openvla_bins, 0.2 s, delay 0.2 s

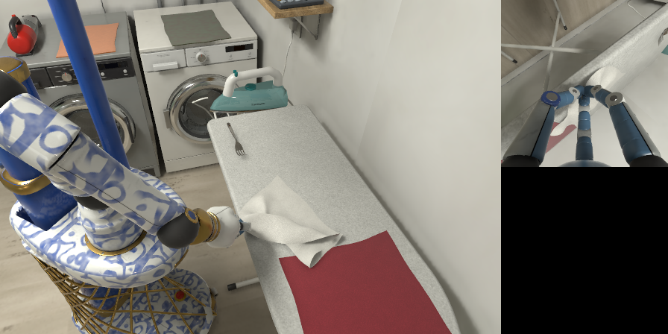R -22 143 825, 42 15 90, 44 -90 -5, 0, tips 0 -8 147, 5 3 147, -4 2 148. Camera 1578, 0 -73 -69

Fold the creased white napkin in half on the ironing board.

132 112 129 109 114 136 55 128 128 128 128 128 128 128 128 128
